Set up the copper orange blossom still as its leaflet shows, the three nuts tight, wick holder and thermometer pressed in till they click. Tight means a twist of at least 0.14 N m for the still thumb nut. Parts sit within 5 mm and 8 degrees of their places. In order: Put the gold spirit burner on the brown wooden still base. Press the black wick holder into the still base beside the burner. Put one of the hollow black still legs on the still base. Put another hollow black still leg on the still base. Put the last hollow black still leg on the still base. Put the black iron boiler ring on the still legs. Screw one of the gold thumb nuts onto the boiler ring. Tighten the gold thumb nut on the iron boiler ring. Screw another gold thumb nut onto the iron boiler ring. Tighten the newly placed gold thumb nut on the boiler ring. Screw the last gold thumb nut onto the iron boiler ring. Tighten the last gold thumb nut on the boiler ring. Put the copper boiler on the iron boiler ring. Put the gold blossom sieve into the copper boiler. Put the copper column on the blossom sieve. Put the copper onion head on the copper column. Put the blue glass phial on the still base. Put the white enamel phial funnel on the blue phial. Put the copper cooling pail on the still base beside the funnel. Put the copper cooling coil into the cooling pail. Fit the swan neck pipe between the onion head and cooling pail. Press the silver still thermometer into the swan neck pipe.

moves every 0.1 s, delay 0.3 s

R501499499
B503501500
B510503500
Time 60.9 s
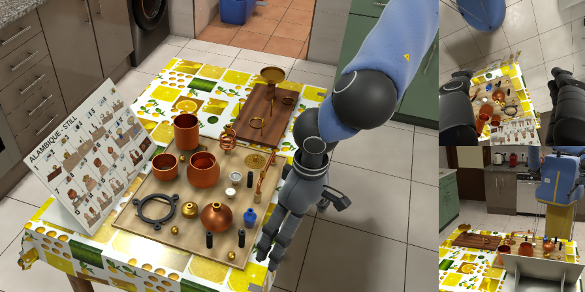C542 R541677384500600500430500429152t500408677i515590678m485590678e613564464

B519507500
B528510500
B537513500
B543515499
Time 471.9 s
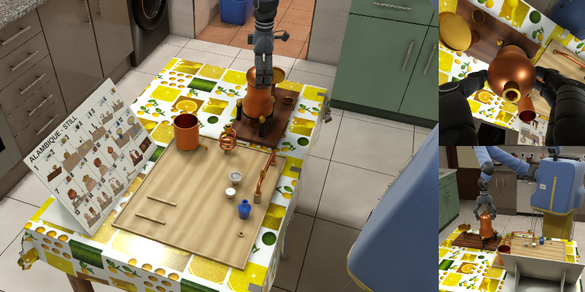C542 R537702566500600500506500400088t500443677i515553678m485553678e642581569

R500499498t500515499i500489499m500488499
Rt500505500i500496500m500496500
Rt500499500i500501500m500501500
R500499499t500498500i500502500m500502500
Rt500497500i500503500m500503500
Rt500497500i500504500m500504500
Rt500489500i500513500m500513500
Rt500491500i500513500m500513500
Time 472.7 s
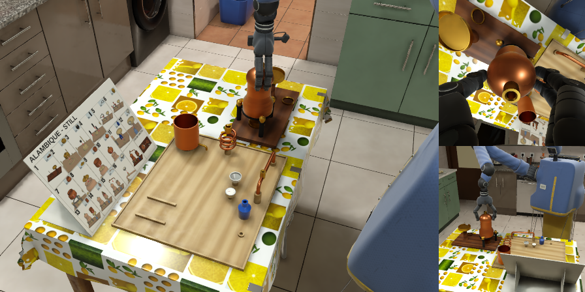C542 R537703566500600500506500400092t500440677i515554678m485555678e642582570

hold
hold
Rm500501500
hold
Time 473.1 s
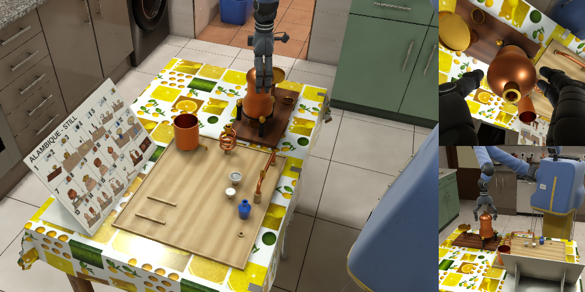C542 R537703566500600500506500400114t500430677i515567678m485567678e642582570

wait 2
R500495498
R500491498
R500484498e501493496
R500478498e501489494
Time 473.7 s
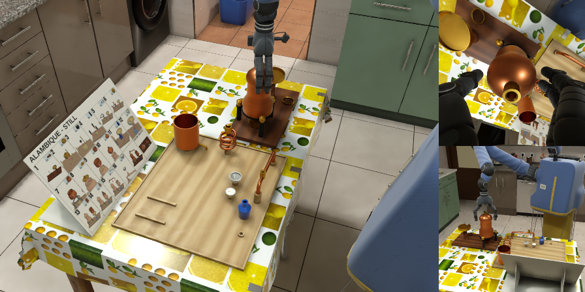C542 R537703566500600500506500400116t500430677i515568678m485569678e642582570

R500471498e503488493
R500467498e504487492
R500470498e502488492
R499475498
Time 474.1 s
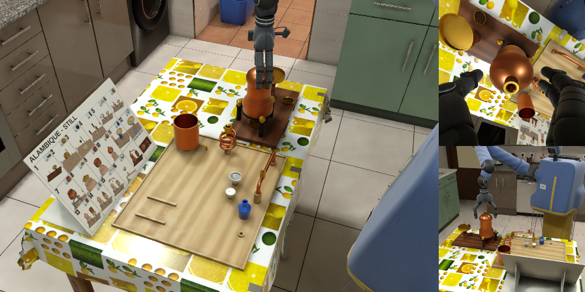C542 R537697565500600500506500400117t500430677i515568678m485569678e643578568

R500483499
R500489500
R500494499
hold
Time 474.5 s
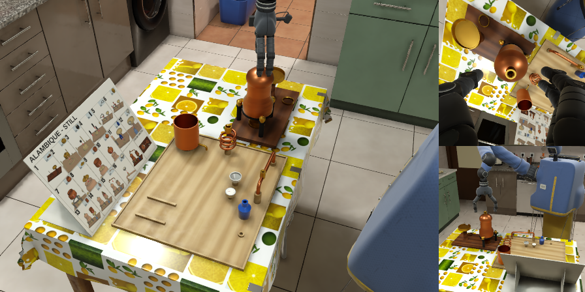C542 R537685565499600500506500400117t500430677i515569678m485569678e645572564

hold
R500499495t500505500i500496500m500496500
R499499491t500513500i500489500m500489500
R498499484i500488500m500489500
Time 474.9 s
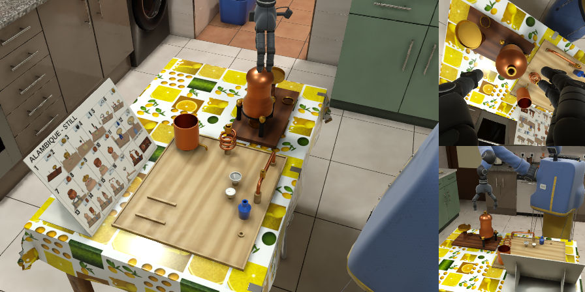C542 R537682565500600500506500400117t500430677i515569678m485569678e645571563

R497498478i500488500m500489500
R496498471500501500500t500504500i500488500m500488500
R495498464t500504500i500488500m500488500e491497496
R493499456t500506500i500488500m500488500e487496494
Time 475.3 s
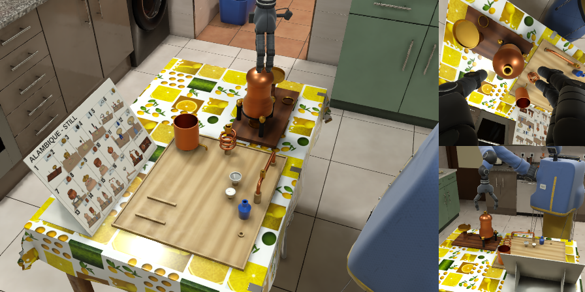C542 R537682562500600500505500400097t500440677i515559678m485560678e644571563

R491500450500501500500t500508500i500495500m500490500e484498494
R491503448499502500500t500511500i500495500m500495500e481501496
R492507447t500506500i500499500m500499500e478502496
R493511447499501500500i500495499m500496499e476504496
